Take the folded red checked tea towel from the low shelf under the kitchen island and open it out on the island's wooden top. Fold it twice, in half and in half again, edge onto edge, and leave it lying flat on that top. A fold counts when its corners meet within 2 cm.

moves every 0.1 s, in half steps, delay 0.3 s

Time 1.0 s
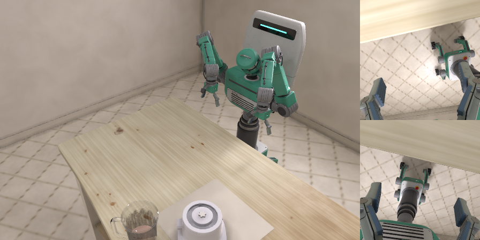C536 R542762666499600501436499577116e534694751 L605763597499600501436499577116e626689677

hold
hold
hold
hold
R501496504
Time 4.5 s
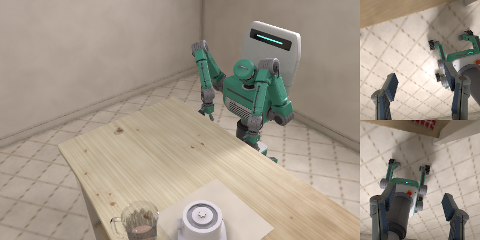C536 R540820693500600500439500580083e529713759 L602822620501600500440500580083e627707674

R493576514498502502500 L459570558500502502500e451524453
R492574512498502502495 L458572556498502502495
R492576512498502502500e509528435 L456574556499502504500
R494570511498504502500e513530436 L460570553499504504500
R497544507 L474544534e458530476
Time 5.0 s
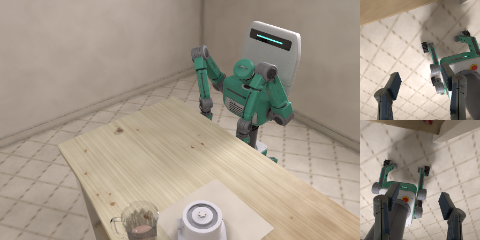C536 R538841697500600500441500581069e529717747 L592840636501600500441501581069e621710664

L490516512e489512468
Le508500460
Le509500463
Le509500465
Le508502468
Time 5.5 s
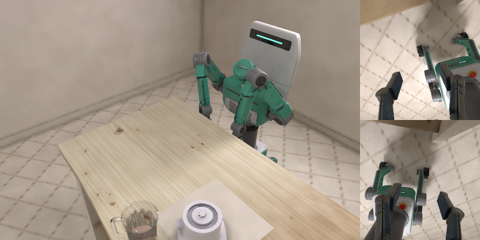C536 R536853698499600499442500582068e531722735 L585852645499600499442501582068e609718660

Le508502468
Le508502468
Le508504468
Le507504466
Le509506463
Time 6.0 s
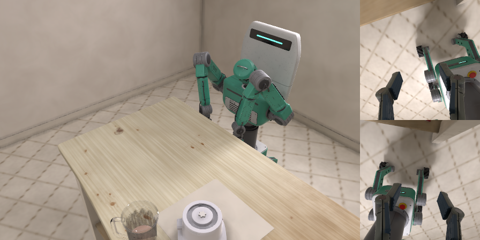C536 R536853698499600499442500582067e531722735 L585852645499600499442500582068e611717652

L500498502e510506459
Le513508454
Le516510450
Le518516441
R500506502498500500495 L495506507500500500495e500522453
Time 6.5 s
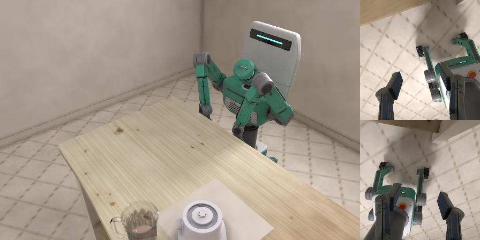C536 R536853698499600499442500582067e531722735 L585852645499600499443500582068e614718644

R497536505 L479536525498500502500e447530509
R495554507498502502500 L467554539498502502500e415540544
R497540505 L476540532e445534520
Le490522471
Le513518444
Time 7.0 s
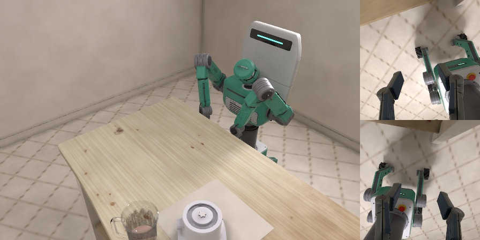C536 R536858699498600499442500582067e533723732 L582857648498600498443500582063e613722635

Le514520442
Re481506508 Le510516459
Re464508516
Re451512520
Re444516524
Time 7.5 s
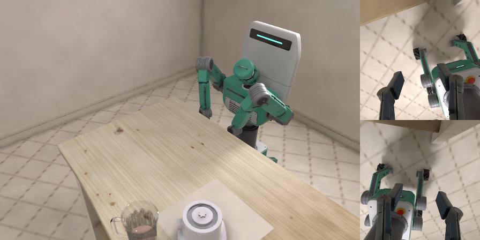C536 R536861699497600498443500582062e536726726 L580861651498600498443500582063e608728631

Re434522528
Re427530532
R498514502498502500495e447534511 L488516513498500500495
R496546503496502503500e493536465 L470548531496502503500e429534553
R498552502498502502500e521530445 L467554538e425540561
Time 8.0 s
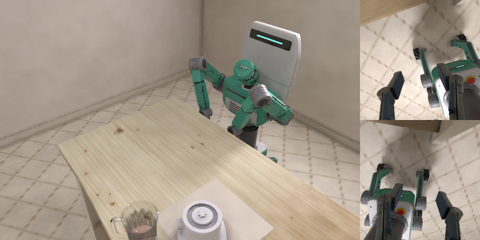C536 R536861699498600498443500582063e524729731 L580861651498600498443500582063e608729629

R500528502e519516465 L480530523
Re506504491
hold
hold
hold
